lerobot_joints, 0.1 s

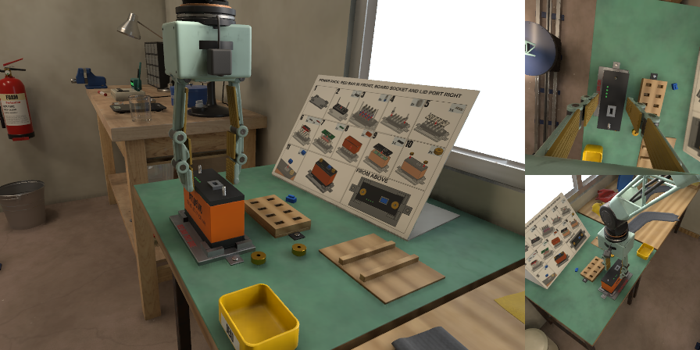R joints 13 44 98 0 38 76, 819 -188 120, 0 0 -100, 100 0 0, 71. Torso joints 155. Camera 620 -735 325, 46 82 -34, 88 -48 2
{"j1.pos": 13.5, "j2.pos": 44.0, "j3.pos": 97.6, "j4.pos": 0.3, "j5.pos": 38.5, "j6.pos": 76.2, "grip.pos": 40, "t1.pos": 154.9}

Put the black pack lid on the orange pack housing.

{"j1.pos": 13.5, "j2.pos": 44.0, "j3.pos": 97.6, "j4.pos": 0.3, "j5.pos": 38.5, "j6.pos": 76.2, "grip.pos": 42, "t1.pos": 154.9}
